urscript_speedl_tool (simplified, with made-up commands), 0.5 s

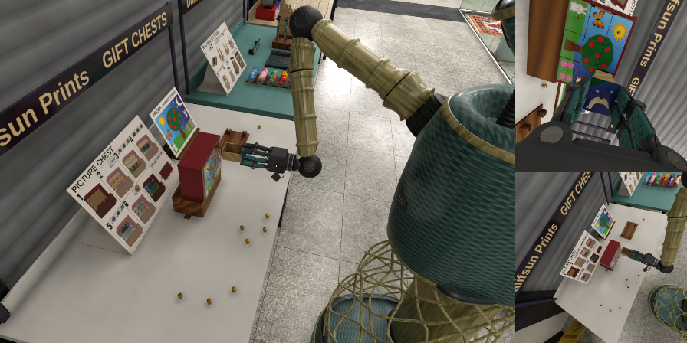R 1 784 980, -97 2 23, -3 -100 -2, 45. Base. Camera 987, 3 66 75, 100 -5 0

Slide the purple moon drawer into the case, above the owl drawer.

speedl(in_tool([-0.005, 0.002, 0.021, -0.02, 0.01, 0.05]), a=5)
rq_move(175)
set_base([0.000, 0.000, 0.000])
